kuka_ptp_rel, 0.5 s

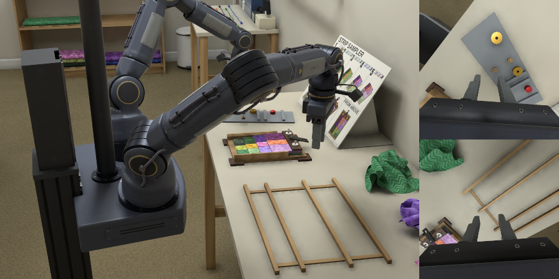R joints 27 38 52 84 -48 83 -106, 510 -213 1016, 0 0 -100, -66 -75 0, 37. L joints 7 30 -5 91 -20 57 -61, 492 326 933, 1 0 -100, 87 50 0, 34. Torso joints 507. Base. Camera -131 -1337 1629, 26 86 -43, 95 -30 -1

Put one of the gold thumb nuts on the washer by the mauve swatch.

L: PTP_REL {A1 4.36, A2 -0.02, A3 -7.80, A4 -0.13, A5 5.56, A6 -3.50, A7 20.32}
